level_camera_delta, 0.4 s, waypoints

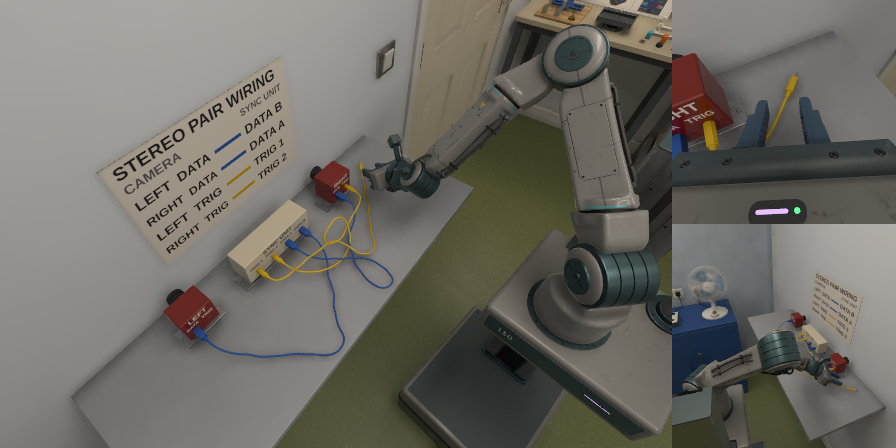R 72 755 761, -42 56 72, 86 0 50, 33. Base. Camera 821, -3 80 61, 100 4 0

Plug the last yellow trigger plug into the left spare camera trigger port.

R475536559498510498500 B500500500
